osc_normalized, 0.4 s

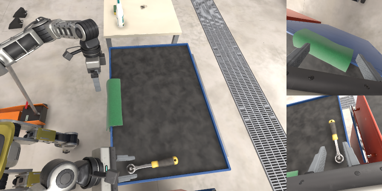R 579 -140 130, 72 2 -70, 4 -100 0, 40. L 462 218 93, -3 -32 -95, -11 94 -31, 110. Camera 592 -163 648, 9 46 -89, 99 -11 4

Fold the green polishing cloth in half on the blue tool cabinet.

[0.000, 0.000, 0.000, 0.000, 0.000, 0.000, 0.27, 0.171, -0.246, 0.079, 0.292, -0.206, -0.068, -1.00]
